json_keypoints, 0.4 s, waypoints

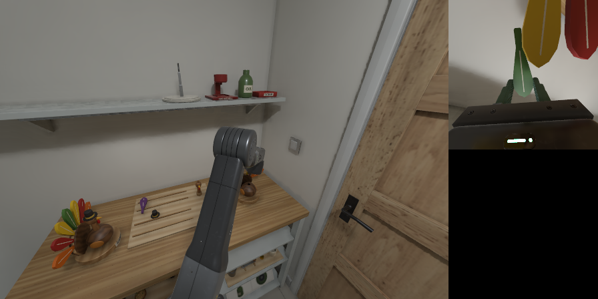R 677 -379 1142, 97 19 -14, -24 82 -53, 41. Base. Camera -83 -37 1569, 84 -34 -42, -37 -93 0
{"arm": {"points": [560.1, -401.6, 1158.5, 683.8, -403.5, 1157.7, 669.5, -353.9, 1125.7]}, "base": [0.0, 0.0, 0.000]}

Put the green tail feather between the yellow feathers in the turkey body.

{"arm": {"points": [527.5, -461.4, 1135.4, 649.5, -478.1, 1139.3, 644.6, -423.1, 1131.3]}, "base": [0.1, 0.1, 0.000]}
